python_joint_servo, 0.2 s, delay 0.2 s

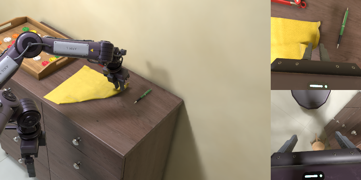R joints 150 10 -100 112 -63 54 -160, 305 44 156, 0 0 -100, 0 100 0, 110. L joints -49 144 18 59 -51 38 -16, 636 514 50, 25 12 -96, 76 -64 12, 20. Torso joints 561. Camera 460 -672 1079, 16 74 -65, 99 -13 9
right.servo_j([2.620, 0.175, -1.747, 1.958, -1.099, 0.949, -2.784])
right.gripper.move(0.110)
left.servo_j([-0.863, 2.509, 0.307, 1.029, -0.884, 0.671, -0.275])
left.gripper.move(0.020)
torso.move(0.561)

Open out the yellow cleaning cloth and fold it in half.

right.servo_j([2.620, 0.174, -1.748, 1.957, -1.099, 0.949, -2.785])
left.servo_j([-0.707, 2.470, 0.110, 1.110, -0.821, 0.814, -0.690])
left.gripper.move(0.023)
